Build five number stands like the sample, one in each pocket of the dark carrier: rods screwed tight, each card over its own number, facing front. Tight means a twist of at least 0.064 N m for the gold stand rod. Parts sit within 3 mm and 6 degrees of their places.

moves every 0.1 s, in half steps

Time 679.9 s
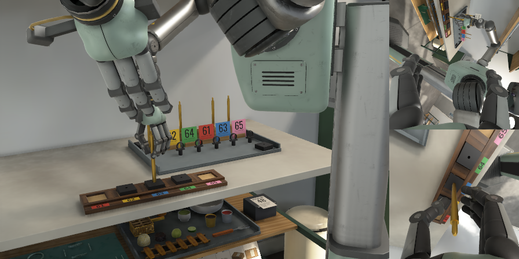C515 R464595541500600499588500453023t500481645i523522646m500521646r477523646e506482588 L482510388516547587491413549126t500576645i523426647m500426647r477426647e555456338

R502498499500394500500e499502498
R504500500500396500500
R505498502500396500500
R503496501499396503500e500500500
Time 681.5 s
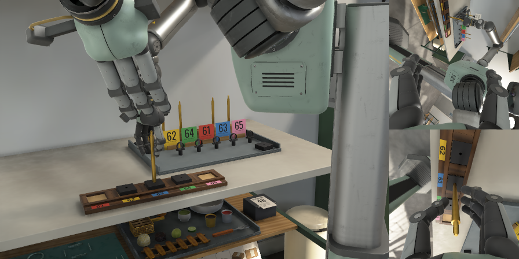C515 R465594541500600500437500577023t500481645i523522646m500521646r477523646e505478586 L482510388516547587491413549126t500576645i523426647m500426647r477426647e556457338

R503498501500496500500
hold
hold
Rt500509500m500495501
Rm500489496
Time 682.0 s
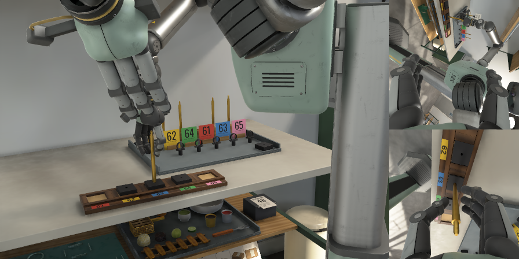C515 R465594541501600500435500576021t500482645i523522646m500520647r477523646e504477585 L482510388516547587491413549126t500576645i523426647m500426647r477426647e556457338

Rt500508500m500489496
Rm500489496
Rt500505500m500490496
Rt500507499
Rt500509498
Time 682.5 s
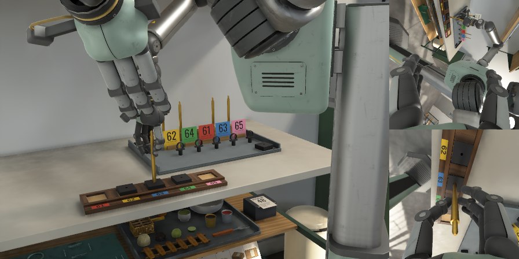C515 R465594541501600500435500576008t500488646i523522646m500513645r477523646e504477586 L482510388516547587491413549126t500576645i523426647m500426647r477426647e556457338

Rt500511497m500490496
Rt500512496
Rt500512495
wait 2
R503500501498516501500
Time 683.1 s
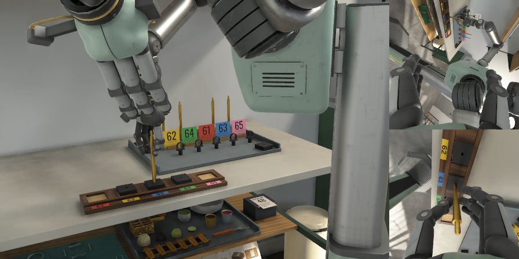C515 R465594541501600500435500576007t500491646i523522646m500515645r477523646e504477586 L482510388516547587491413549126t500576645i523426647m500426647r477426647e556457338

R504500498498536501500
R502500499500566500500
R500500500500592500500
R500500500500606500500
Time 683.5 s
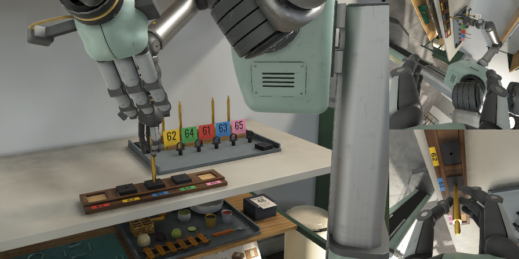C515 R465594541500600499476501597007t500491645i523522646m500516645r477523646e505480587 L482510388516547587491413549126t500576645i523426647m500426647r477426647e556457338

R498500501500608500500e500514504
R498500501500608500500
R499500503500610500500
R501500502500608500500
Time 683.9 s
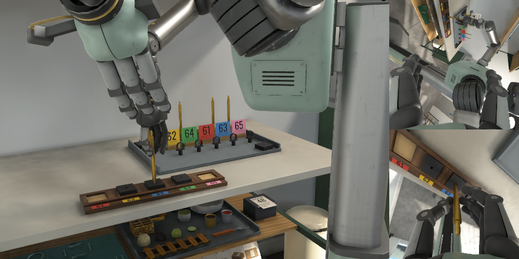C515 R464594541500600499554500584007t500491645i523522646m500516645r477523646e506484589 L482510388516547587491413549126t500576645i523426647m500426647r477426647e555456338

R502500504500608500500e502516504
R502500504500606500500
R502500504500608500500
R503500503500610500500
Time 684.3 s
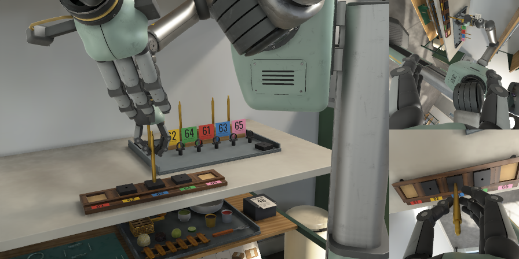C515 R464594541500600500598500519007t500491645i523522646m500516645r477523646e507488590 L482510388516547587491413549126t500576645i523426647m500426647r477426647e555456338

R504500505500608500500e504514505
R504500505500608500500
R504500505500608500500
R506500504500610500500e508514508
